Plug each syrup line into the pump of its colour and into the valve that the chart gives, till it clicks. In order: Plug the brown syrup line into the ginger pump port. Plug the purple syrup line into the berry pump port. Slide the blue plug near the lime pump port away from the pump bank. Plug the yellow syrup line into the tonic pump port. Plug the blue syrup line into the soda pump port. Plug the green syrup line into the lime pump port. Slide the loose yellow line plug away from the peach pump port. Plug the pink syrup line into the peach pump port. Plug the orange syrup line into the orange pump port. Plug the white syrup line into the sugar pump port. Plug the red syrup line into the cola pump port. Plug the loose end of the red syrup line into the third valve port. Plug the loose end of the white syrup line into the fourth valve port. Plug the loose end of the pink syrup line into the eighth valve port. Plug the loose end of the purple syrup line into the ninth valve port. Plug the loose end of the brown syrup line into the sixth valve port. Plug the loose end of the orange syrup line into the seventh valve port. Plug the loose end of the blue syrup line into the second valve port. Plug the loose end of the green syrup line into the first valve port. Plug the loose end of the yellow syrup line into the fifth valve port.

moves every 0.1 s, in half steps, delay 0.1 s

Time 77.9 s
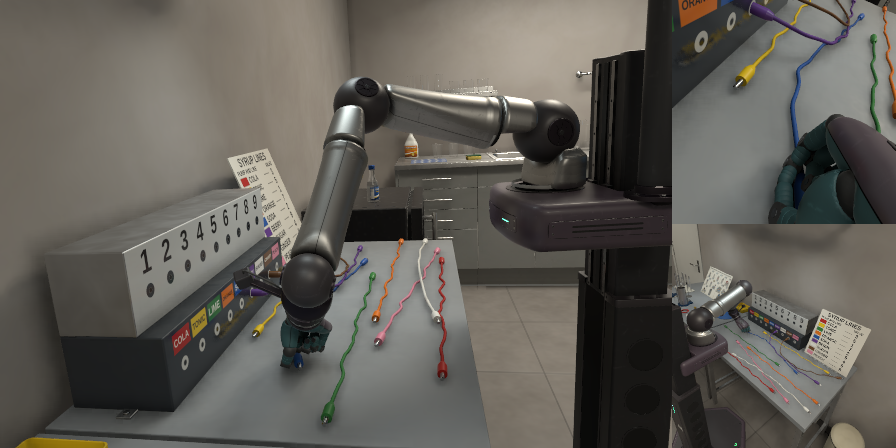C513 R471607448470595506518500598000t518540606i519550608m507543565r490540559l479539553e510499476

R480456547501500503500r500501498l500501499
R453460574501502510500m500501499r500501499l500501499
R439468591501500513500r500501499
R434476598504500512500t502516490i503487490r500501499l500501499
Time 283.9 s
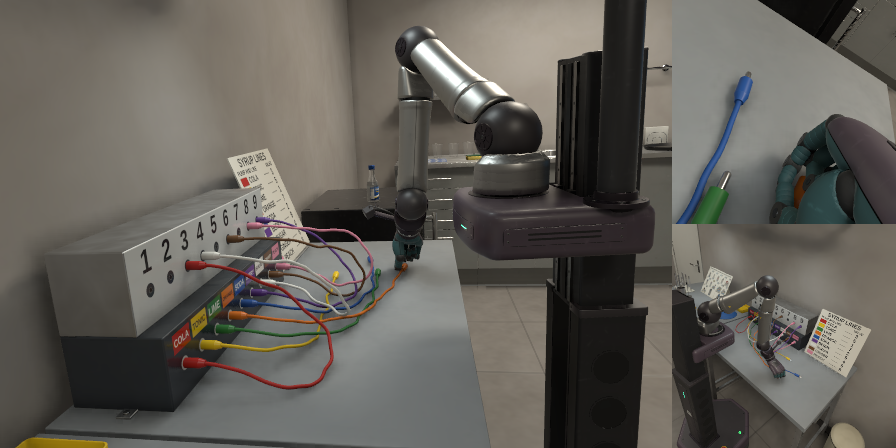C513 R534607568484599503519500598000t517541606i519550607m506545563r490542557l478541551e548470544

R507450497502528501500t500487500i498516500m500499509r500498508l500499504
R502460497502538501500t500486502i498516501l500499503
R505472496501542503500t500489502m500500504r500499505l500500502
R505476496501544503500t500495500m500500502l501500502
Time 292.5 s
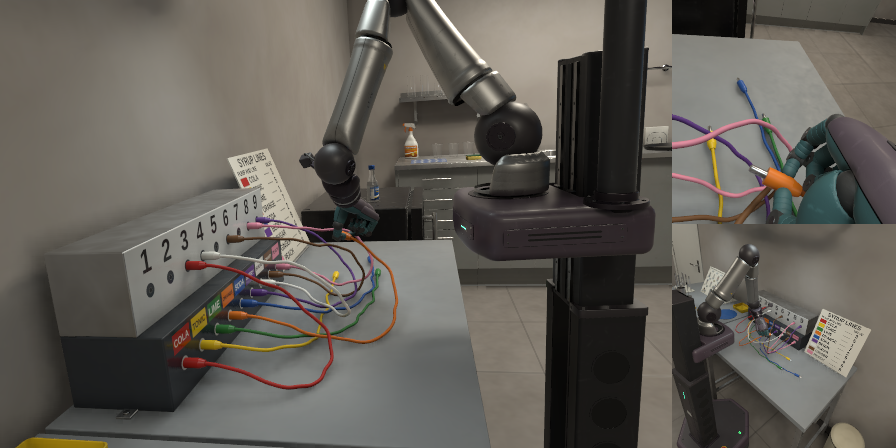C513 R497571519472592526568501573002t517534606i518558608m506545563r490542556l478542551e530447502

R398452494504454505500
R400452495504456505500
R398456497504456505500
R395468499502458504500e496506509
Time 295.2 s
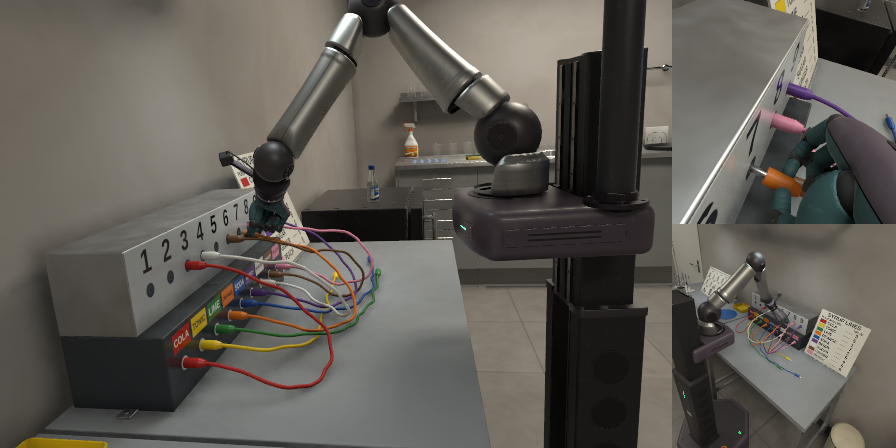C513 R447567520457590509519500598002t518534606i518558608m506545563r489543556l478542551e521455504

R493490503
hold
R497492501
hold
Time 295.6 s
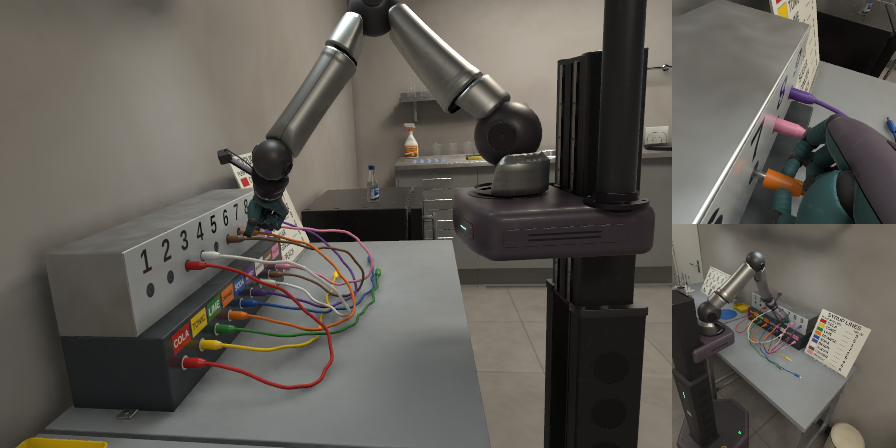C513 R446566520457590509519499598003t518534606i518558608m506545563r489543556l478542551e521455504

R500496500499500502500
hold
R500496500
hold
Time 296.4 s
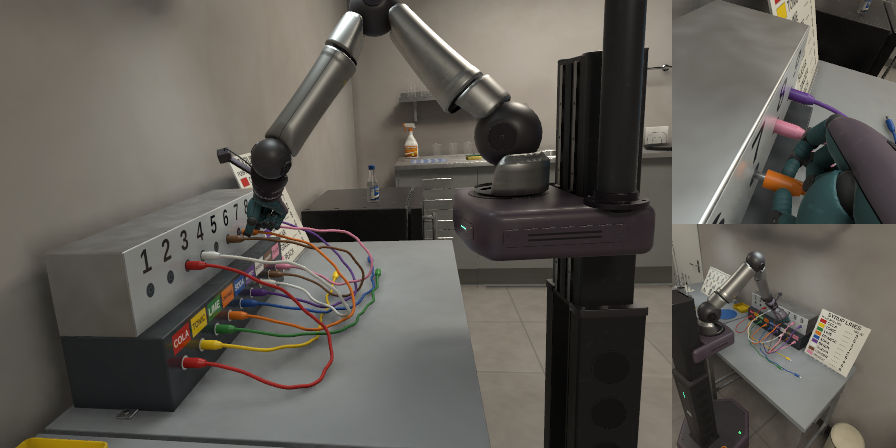C513 R446566521457590509521500598003t517534606i518558608m506545563r489543556l478542551e521455504

R484496502501514503500
R483496503501512503500
R481496504501510506500
R479496505501508506500
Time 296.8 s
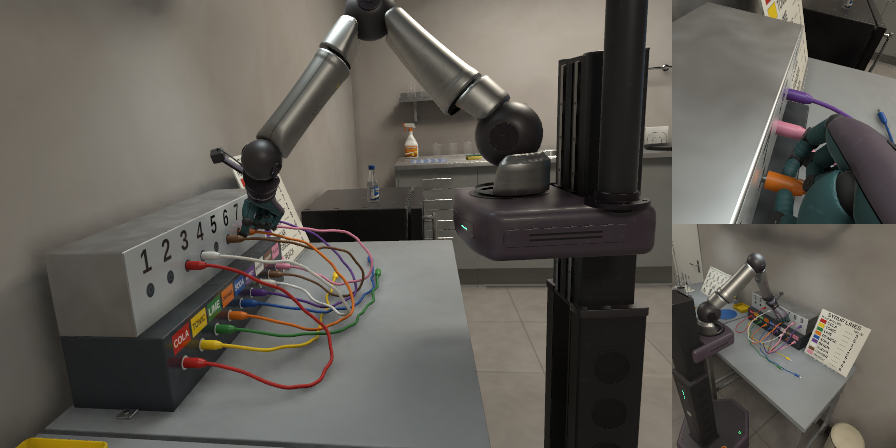C513 R444566521457589513529500596003t516534606i518559608m506545563r489543556l478542551e518457504

R482496505501506506500
R485496504503502507500
R491496503503496507500t505517490
R496496502503484507500
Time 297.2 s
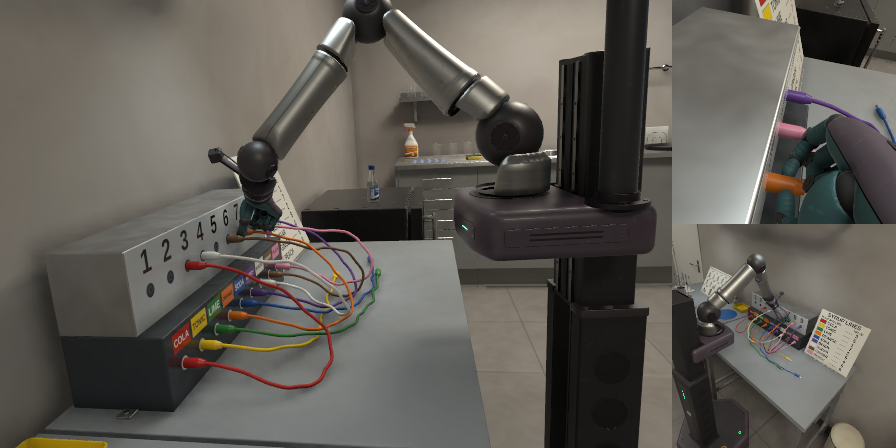C513 R443565521455588516533500595003t514534606i518559608m506545563r489543556l478542551e517458503

R501498503501480506500
hold
hold
R499496502500498500500
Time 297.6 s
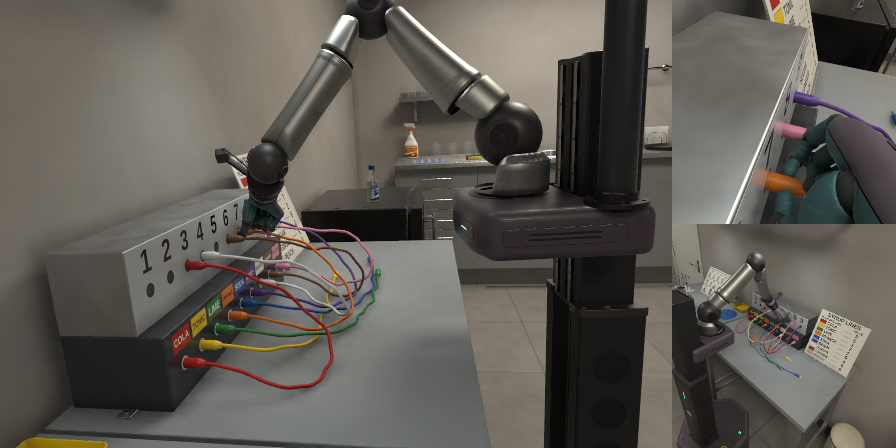C513 R443565521451586512524500597003t515534606i518559608m506545563r489543556l478542551e519456503

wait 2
R502498501
R504498501t503513493i503487492
Rt501505498i501495498
R504498501t500499500i500501500
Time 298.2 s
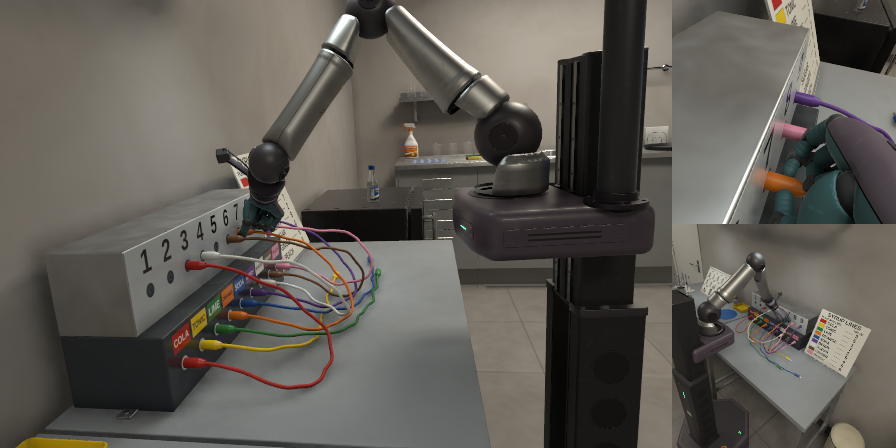C513 R443566521451586512523499597003t516534606i518559608m506545563r489543556l478542551e519456503

Rt500497500i500503500
Rt499495500i499505500
Rt500494501i499506500m500499505r500498503l501498502
Rt501497500i499504500m500498507r500499503l500499503
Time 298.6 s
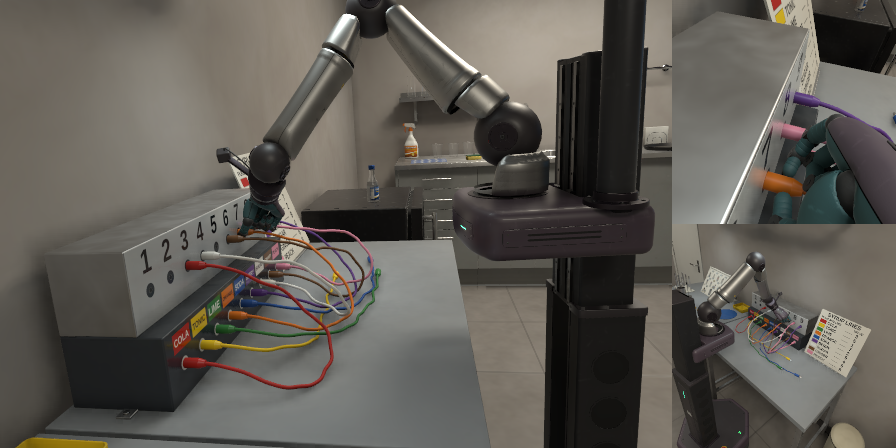C513 R443565521451586512523499597008t516531606i518562608m506545563r489543556l478542551e519455503

Rt502500500m500499507r500498507l501498505
R504500501m500500506r500500504l500499503
R514502497500496500500i500499500r500500504l501498503
R522504496500490500500r500500502l501499503
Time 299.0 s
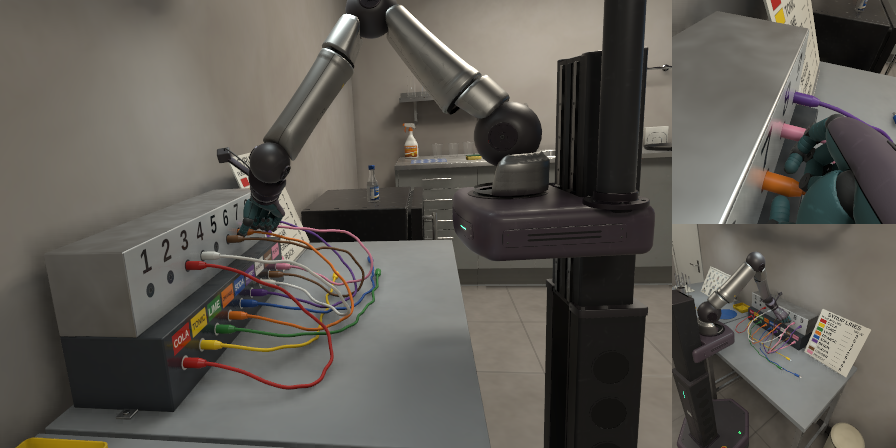C513 R444565521451586512523499597012t517528607i517566608m506543571r490541562l478540556e519455503

R522502496m500500501r500500502
Rr500500502
Rm500500501l500500501
Rt501505500i501494500r500499501
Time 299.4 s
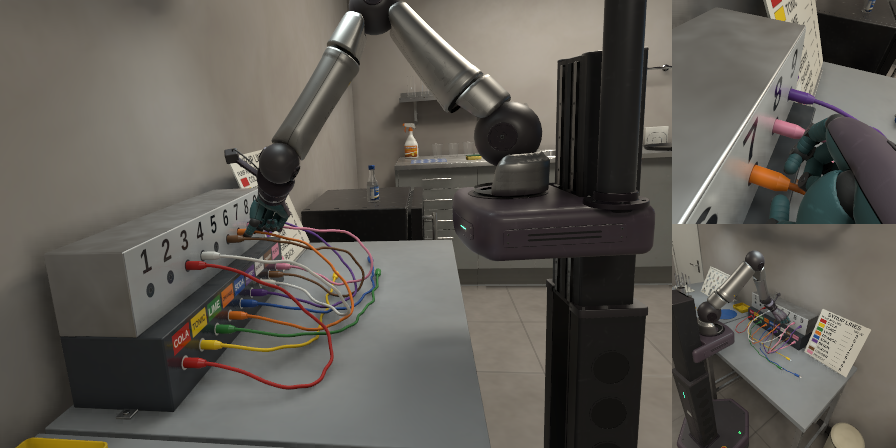C513 R447566520450586510519499598011t517529607i517565608m506543574r490541565l479539559e521454503

hold
Rt500504500i501494500
Ri501494500
Rt500501500i500497500
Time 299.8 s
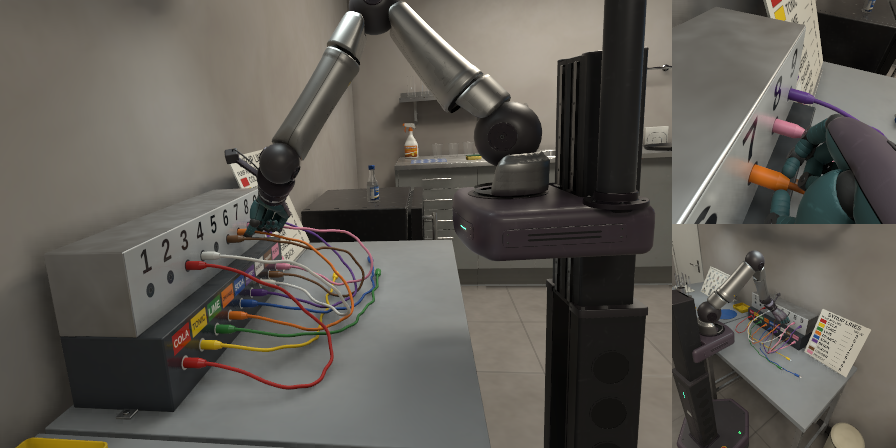C513 R447566520451586510519499598004t518533607i518559608m506543574r490540566l479538559e521454503

Rt500499499i500498499
Rt501506496i502491495m500500499r500500499l500501499
Rt501513493i503485491m500500497r500500497l501501498
Rt502518490i504482488m500500497l501501497
R496498499500502500500i503481488m500500497r500500497
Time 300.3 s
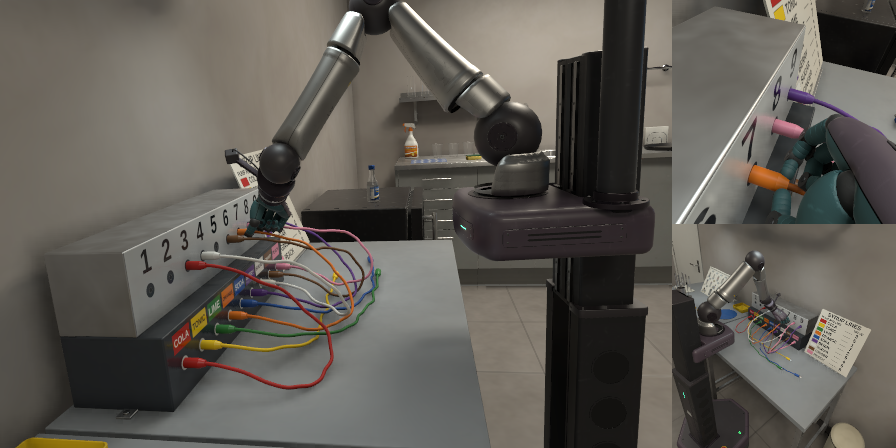C513 R447566521451586510519500598002t518534606i519557608m506543573r490540565l479539558e521454503

R492498502500508500500t502518490m500500497r500500497l501500498
R486498503500512500500m500500497l500500498
R482498502500514500500m500500497r500500497l500500498
hold
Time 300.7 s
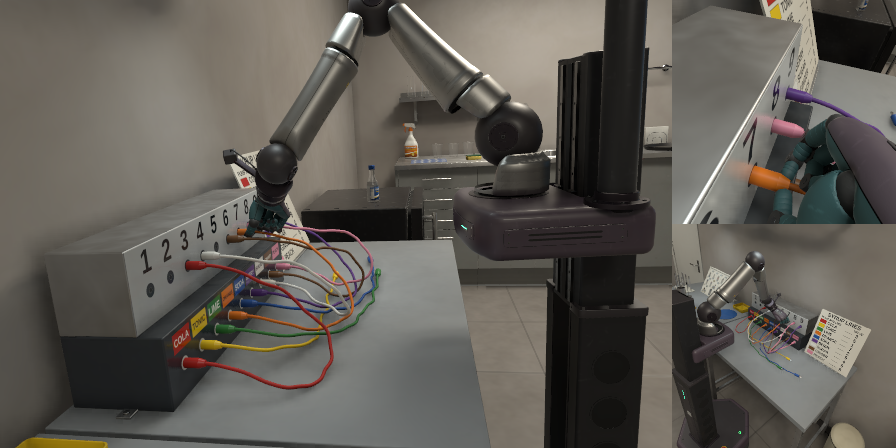C513 R446566521451587512523500597000t516534606i519556608m507543569r490540561l479540555e520455503

Rm500500497r500501497l500501498
R492496502501494503500
R497496501501486503500
R500496500500486500500m500501498r500501498l500501498
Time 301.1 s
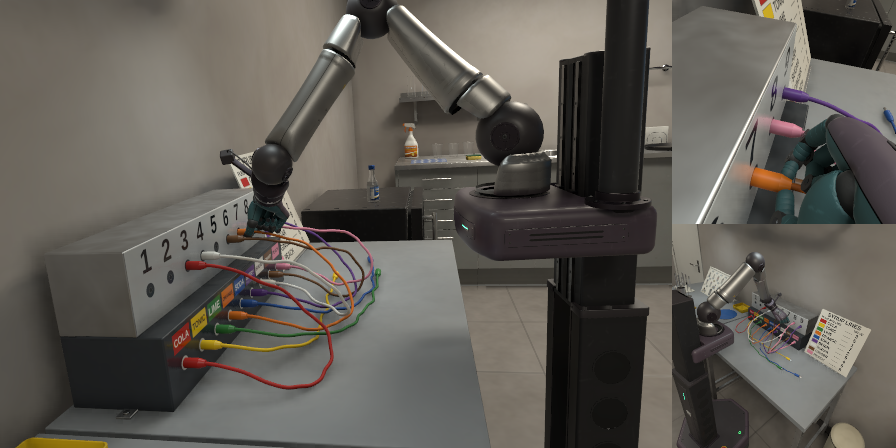C513 R446566521452586513526500597000t515535606i519556608m507543565r490541558l478541553e519456503

hold
hold
Rt504518489i504482488m500501499r500502499
hold
hold
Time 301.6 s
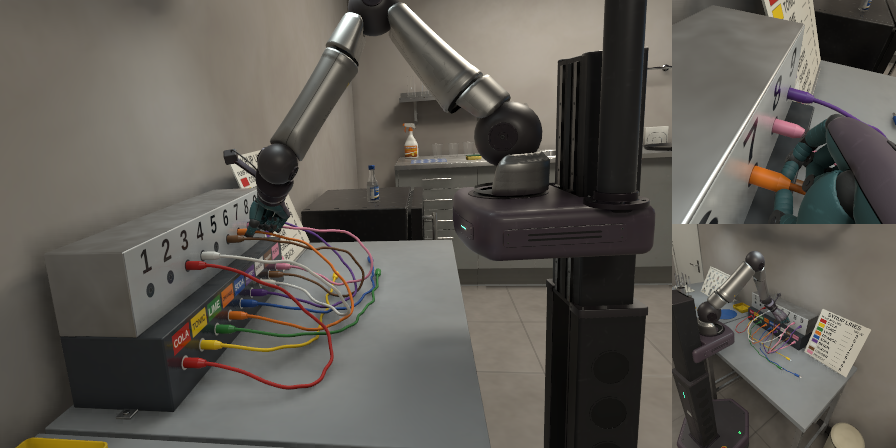C513 R446566521451587510520500598000t516535606i519555608m507545563r490543556l478542551e520454503

R502498501502494501500
R507500500502490501500
hold
hold
Rt501512494i502489492m500499502r500499502l500499501
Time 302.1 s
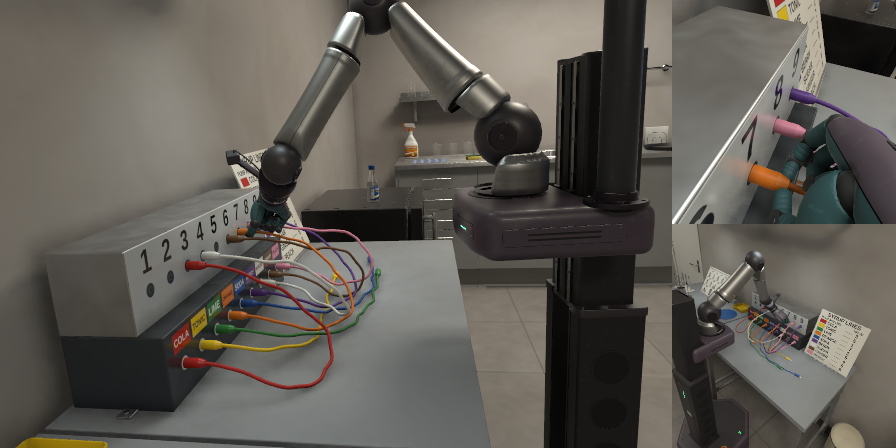C513 R447567521450586509516499599000t518535606i519555608m507545563r490543556l478541551e521454503

Rt500501498i500502498m500499506r500499504l501498505
R504498501t500494501i499511500m500498508r500497508l501497506
Rt499493499i497512500m500499508r500499505l501499506
Rt499492500i497510500m500500506l500500504
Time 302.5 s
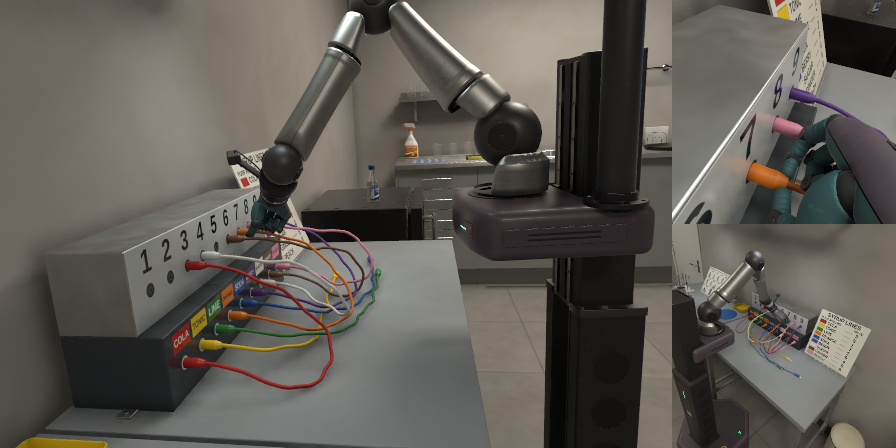C513 R447567521450586509516499599003t518533606i519559607m507543568r490541560l479539555e521454503

Ri498504500r500500502
Rt500498501m499501503r500499503l500500502
R503496499t500500501i500499501
R511474498498506499500i500499500
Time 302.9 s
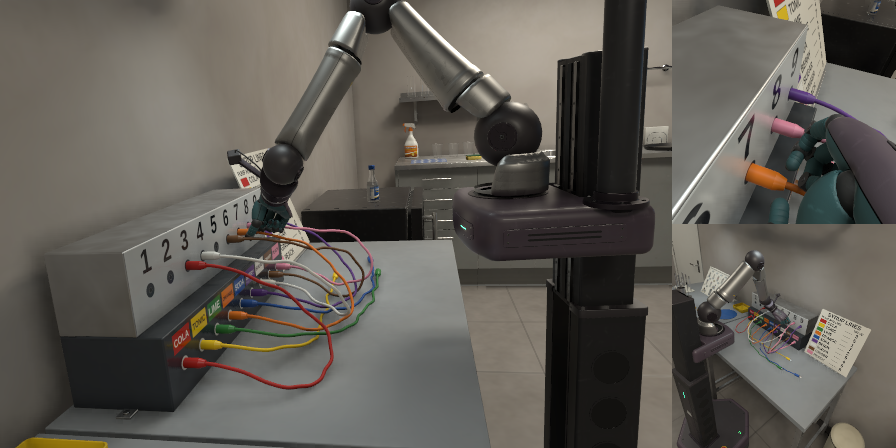C513 R447567521450586509516499599016t517526606i517569608m506543574r490541565l478539559e521454503

R524450500498514499500
R545438518497526498500
R566444542495534497500m500500499
R578460567493540496500e550474512
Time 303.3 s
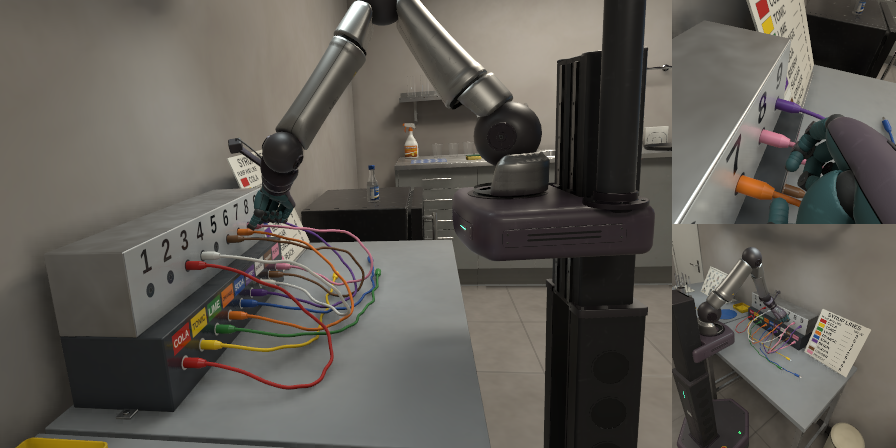C513 R451560521452587512524500597015t517526607i517568608m506544575r490540566l479539560e526449502

R581474581494542494500
R581482588494544494500
R581486588494544494500
R582486586494544494500
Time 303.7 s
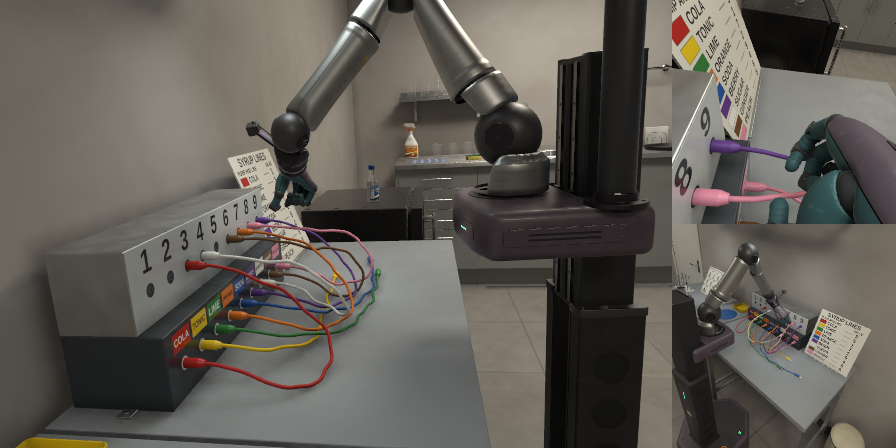C513 R465554535459589520548502588015t517526607i517568608m506544574r490540566l479539560e535445504

R582486586494544494500
R582486586493544496500
R582486586492544494500
R584486587493544493500
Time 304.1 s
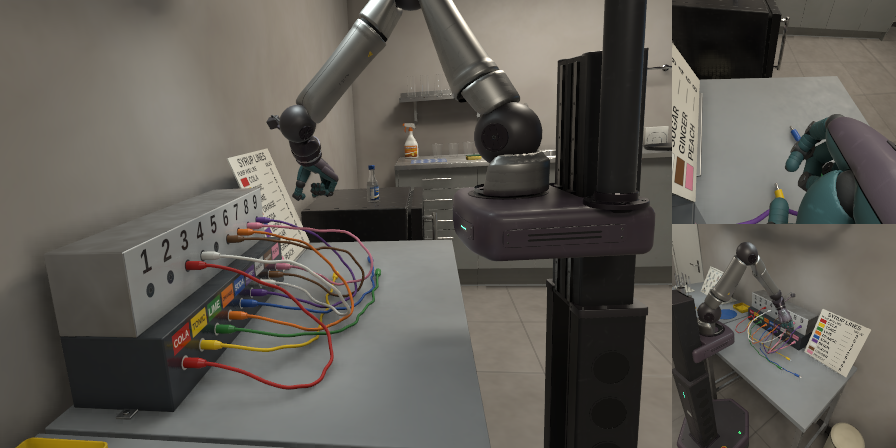C513 R480552551469591527570503571015t517526607i517568608m506544574r490540566l479539560e540443507

R584488587494544494500
R582488589494544494500
R581488588494544494500
R580494590494544494500
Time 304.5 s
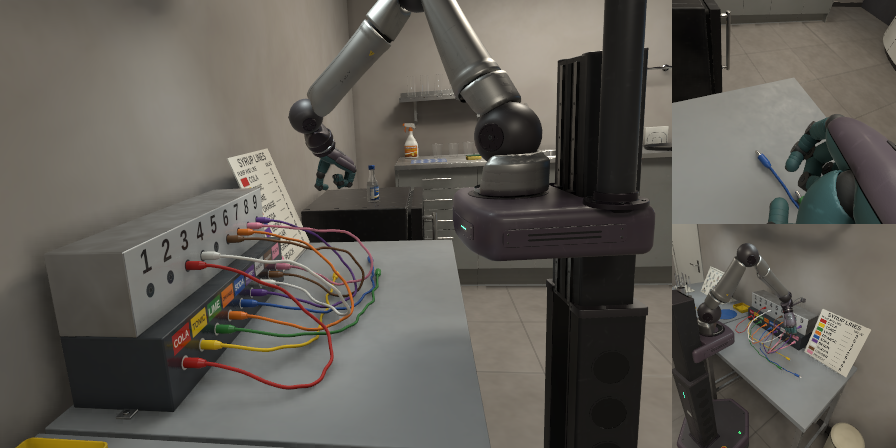C513 R495550568480593530587503548015t517526607i517568608m506544574r490540566l479539560e544444512

R577506586493544496500
R569530577493540496500
R560556565495536497500
R540582544497528498500
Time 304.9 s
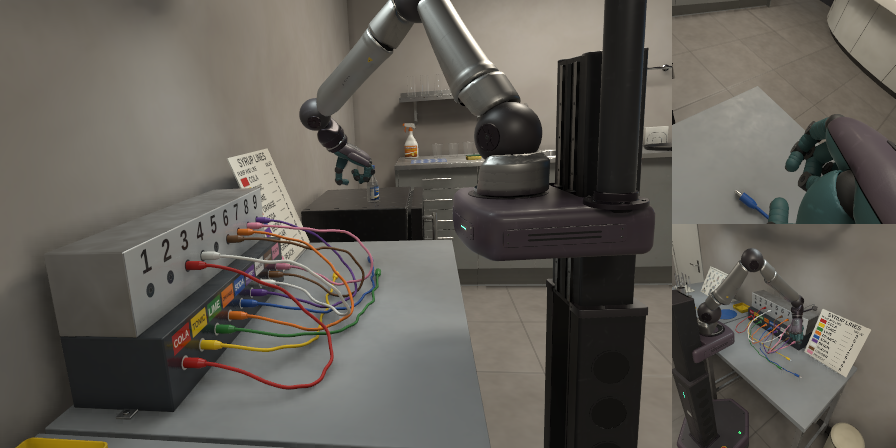C513 R509551584491595530597502523015t517526607i517568608m506544574r490540566l479539560e545448520

R527596525497522498500
R512604508498514499500
R506606502500510500500
R502606497500506500500
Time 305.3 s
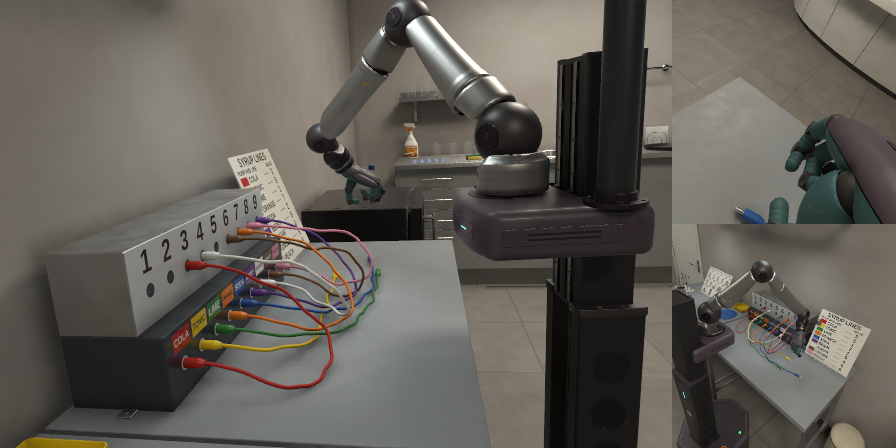C513 R515568590498596528600500508015t517526607i517568608m506544574r490540566l479539560e540459531

R501606498500506500500
R501606498500506500500
R501602498500508500500
R501588498499506502500
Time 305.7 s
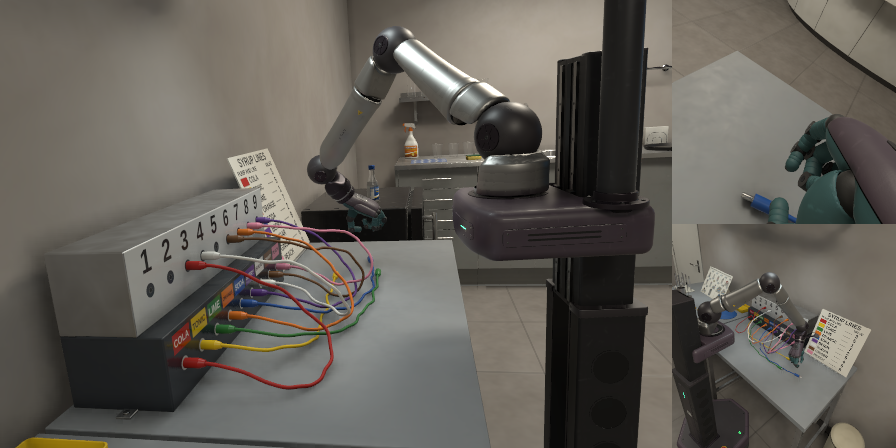C513 R515587590499596528600500503015t517526607i517568608m506544574r490540566l479539560e533472538

R501570498499504502500
R501542498
R502518497500502500500
hold
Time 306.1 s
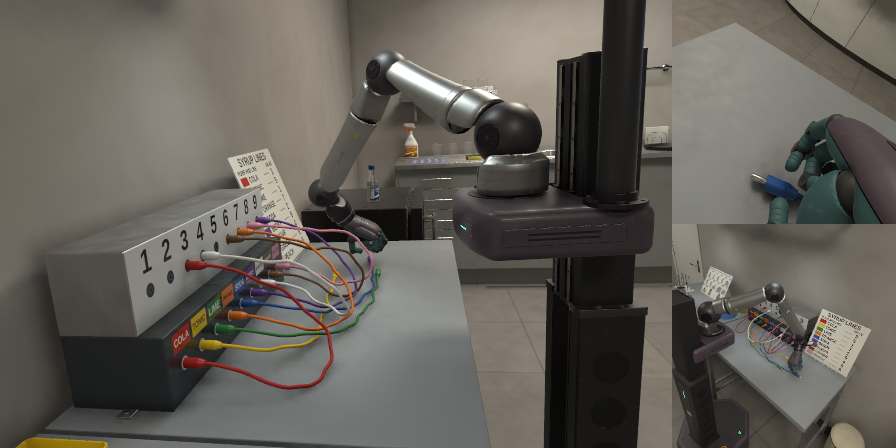C513 R515602590500596528600500500015t517526607i517568608m506544574r490540566l479539560e530482542

hold
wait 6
R507508493500496500500
R513518492500492500500
R513526492500492500500
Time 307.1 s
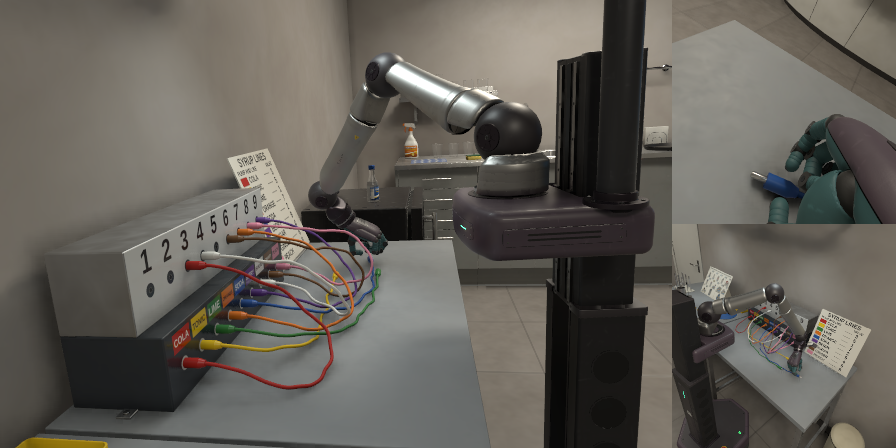C513 R515602590500596528600500500015t517526607i517568608m506544574r490540566l479539560e530483542

R509528494
R505518496500498500500
R501508498
hold
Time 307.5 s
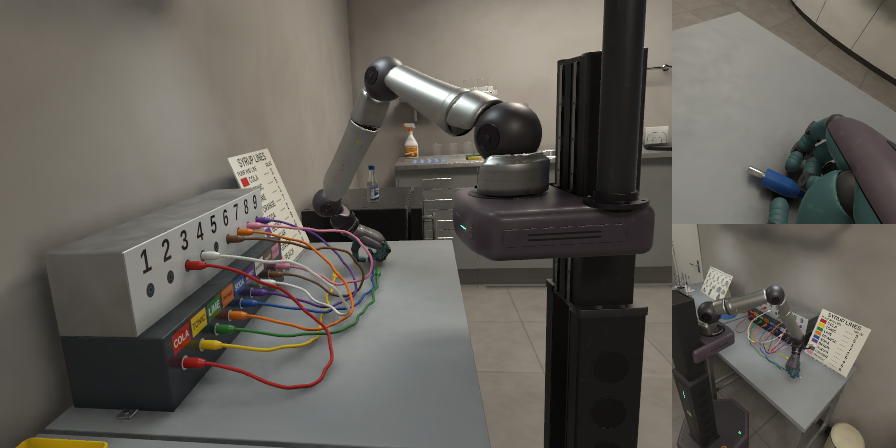C513 R517607589499596527600500504015t517526607i517568608m506544574r490540566l479539560e529485542

Rt501505500i501495500
hold
Ri500495500
Ri500495500
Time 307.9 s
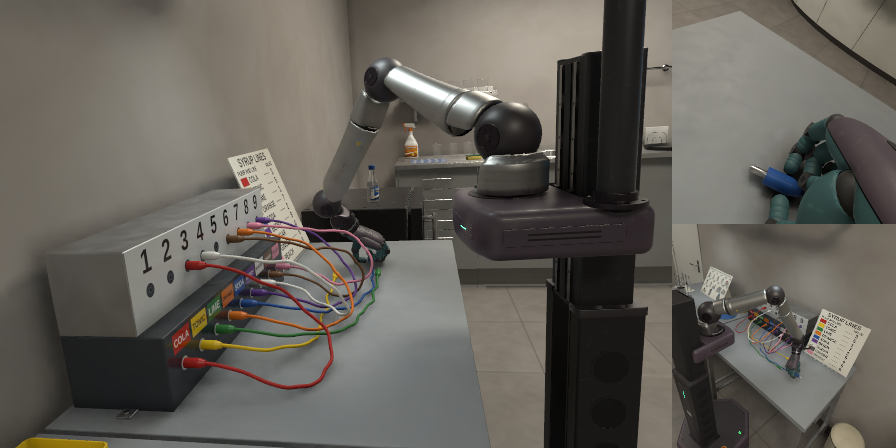C513 R517607589499596527600500504010t518529607i518564608m506543574r490540566l479539560e529485543

Ri500495500
Rt500502500i501495500
Rt499503500
Rt500502498i501497498
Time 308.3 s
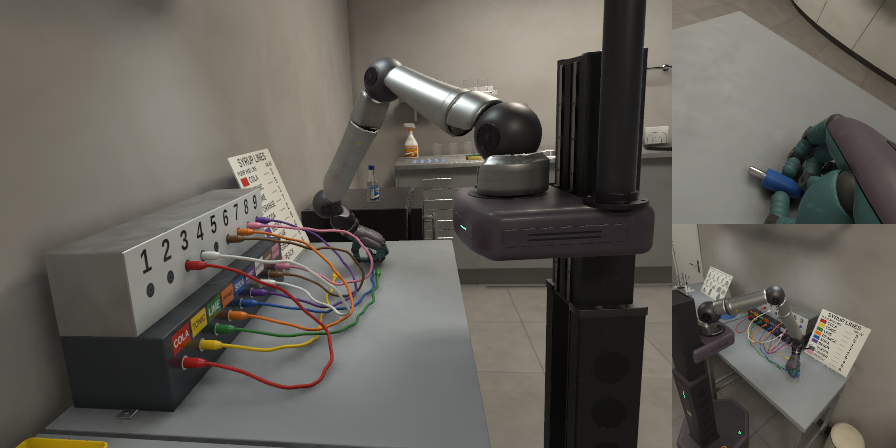C513 R517607589499596527600500504006t518531607i518560608m506543574r490540566l479539560e529485543

Rt501509495i502491494m500500498r500500498l500500498
Rt502515491i503485490m501500497r500500497l501500497
R501494498t502517491i503484490m501500497
R501474498t502517491i503483490m500500497r500500497l501501497
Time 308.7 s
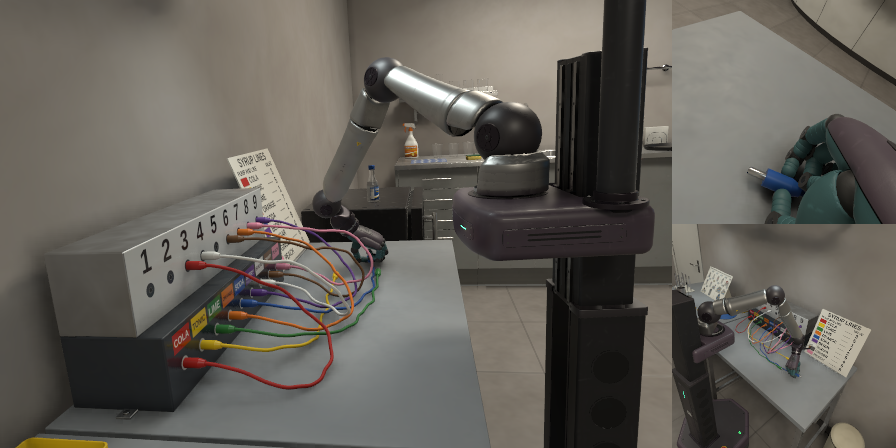C513 R517607589499596527600500504003t518533605i519558607m506543572r490540564l479539558e529485543

R501452498m500500497r500500497
R503440499m500500497l500500498
R504444498m500500497r500500497l500500498
R504462498
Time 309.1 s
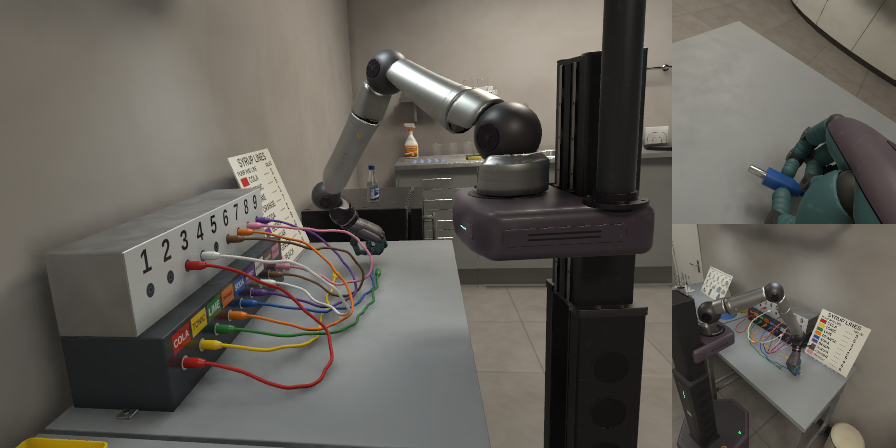C513 R517601589499596528600500504002t518534606i519558608m507543568r491540561l479540555e531480541

R501482498m500500497r500501497l500501498
hold
hold
Rm500501498r499501499l500501498
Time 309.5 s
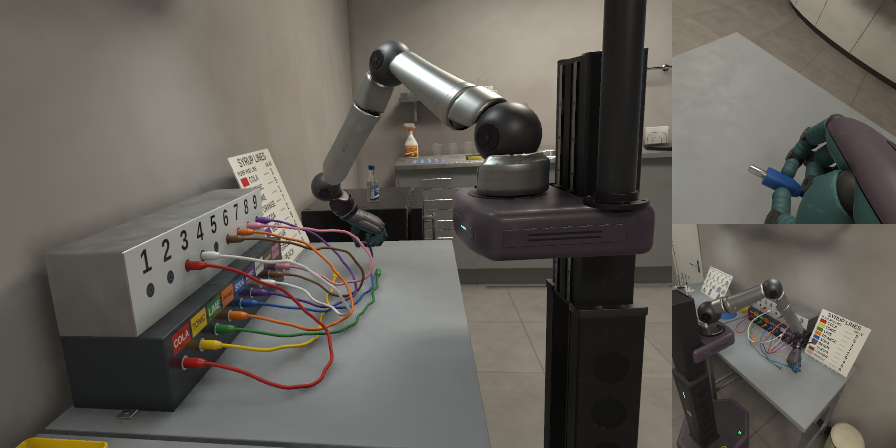C513 R517596589499596527600500504002t518534606i519558608m506544565r491541557l479540553e532477540

R505494496
R518480483500496500500
R538460468502492501500r500502499
R556440449502486501500
